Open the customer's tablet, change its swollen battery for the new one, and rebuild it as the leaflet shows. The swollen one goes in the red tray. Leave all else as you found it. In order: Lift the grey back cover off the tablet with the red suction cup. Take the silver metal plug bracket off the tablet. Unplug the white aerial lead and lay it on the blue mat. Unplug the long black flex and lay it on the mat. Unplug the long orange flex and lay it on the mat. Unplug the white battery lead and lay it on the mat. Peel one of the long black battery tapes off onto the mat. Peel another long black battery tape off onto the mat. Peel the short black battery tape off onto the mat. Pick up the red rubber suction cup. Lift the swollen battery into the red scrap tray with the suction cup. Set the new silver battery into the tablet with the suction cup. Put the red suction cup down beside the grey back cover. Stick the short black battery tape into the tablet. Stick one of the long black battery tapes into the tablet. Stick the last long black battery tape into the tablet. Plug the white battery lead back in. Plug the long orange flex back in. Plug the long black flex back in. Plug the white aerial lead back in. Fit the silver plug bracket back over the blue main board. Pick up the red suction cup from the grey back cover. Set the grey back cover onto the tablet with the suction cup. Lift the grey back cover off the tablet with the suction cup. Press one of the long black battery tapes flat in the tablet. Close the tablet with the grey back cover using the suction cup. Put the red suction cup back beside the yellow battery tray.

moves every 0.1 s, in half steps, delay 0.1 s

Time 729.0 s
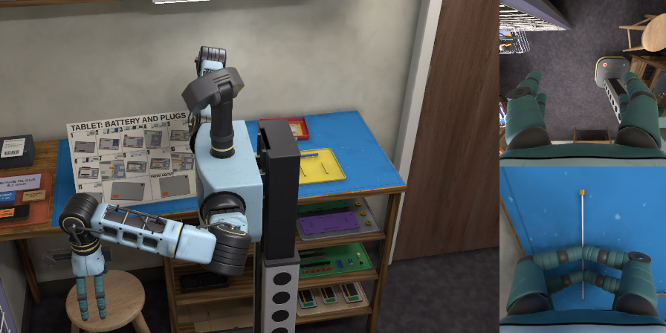C536 R459843780499600502523502403000t519495608i519505607m481505607r481495607e472734724 L421758488499600502484498599112t519566631i519434631m481434631r481566631e492724487

R501488498
R501488498
R501490498t500502499m500497499r500503499
Ri500497498m500497498r500504498
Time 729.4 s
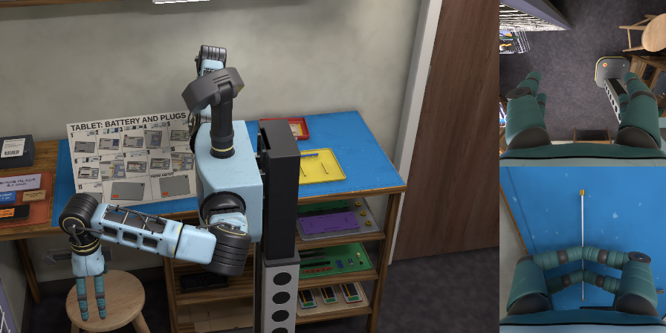C536 R459842780499600502523502403000t519495608i519505608m481505607r481495608e472733724 L421758488499600502484498599112t519566631i519434631m481434631r481566631e492724487

Rt500503499i500496498m500496498
Rt500503498i500495497m500495497r500505497
Rm500494496r500506496
Rt500504498i500494496
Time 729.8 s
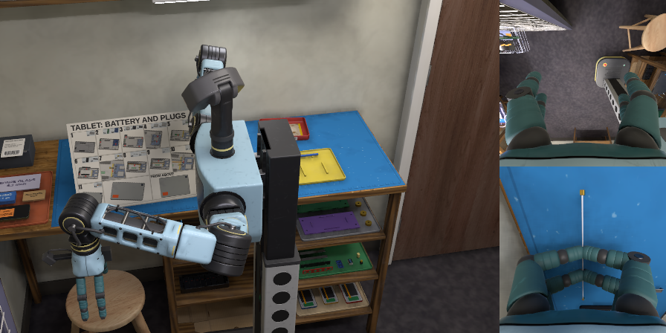C536 R459841780499600502523502403000t519496608i519504608m481504608r481496608e472733724 L421758488499600502484498599112t519566631i519434631m481434631r481566631e492724487

Rt500504497i500493495m500493495r500507495
Rt500505497
Rt500505496i500492494m500492494r500508494
Rm500491493r500509493
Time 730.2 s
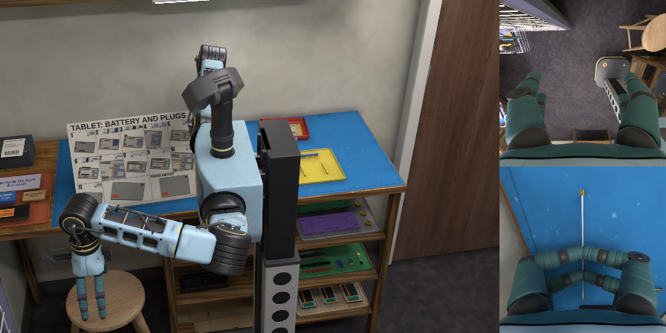C536 R459841780499600502523502403000t519496608i519504608m481504608r481496608e472733724 L421758488499600502484498599112t519566631i519434631m481434631r481566631e492724487

Rt500506496i500491493
Rt500506495i500490492m500490492r500510492
hold
Rt500507494m500489491r500511491
Ri500489491
Ri500489490m500488490r500512490
Rt500508494i500488490
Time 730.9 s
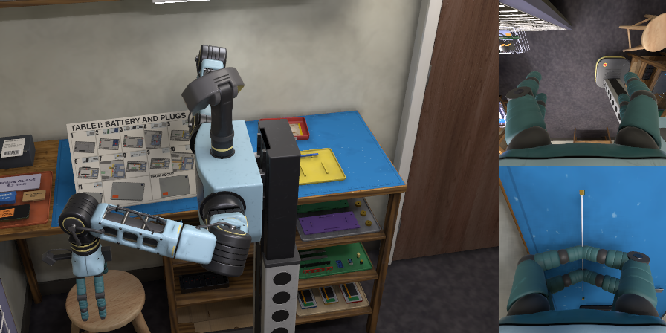C536 R459841780499600502523502403000t519496608i519504608m481504608r481496608e472733724 L421758488499600502484498599112t519566631i519434631m481434631r481566631e492724487

Rt500508493i500488489m500487489r500513488
Ri500487489
Rt500509492i500487488m500486488r500514487
Ri500486488
Ri500486487m500485487r500515486
Rt500510491m500485486
R503500500i500485486r500516485
R503502500i500485485m500484485r500516484
R503504500t500511490
R501504498i500484484m500483484r500517483
R501504498m500483483
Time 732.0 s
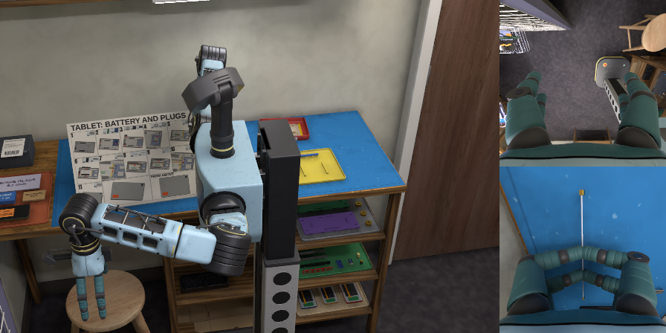C536 R459842780499600502523502403000t519496608i519504608m481504608r481496608e472734724 L421758488499600502484498599112t519566631i519434631m481434631r481566631e492724487

Rt500512489i500483483r500518482
R501502498i500483482m500482482r500518481
R500502500t500512488m500482481
R501504498i500482481m500481481r500519480
